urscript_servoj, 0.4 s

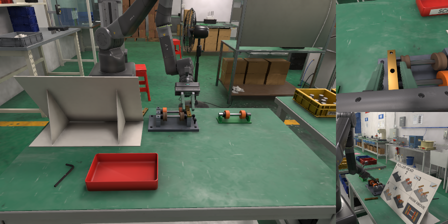R joints -52 61 103 -110 45 -18, 503 357 82, 78 -8 -62, -10 -99 0, 30. Torso joints 532. Base. Camera 1335 141 504, -88 13 -46, 14 99 2
servoj([-0.9008, 1.0658, 1.8049, -1.9228, 0.7872, -0.3207])
rq_move(184)
set_torso([0.532])
set_base([0.000, 0.000, 0.0000])

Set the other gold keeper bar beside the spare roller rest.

servoj([-0.8995, 1.0704, 1.8015, -1.9227, 0.7868, -0.3229])
rq_move(254)
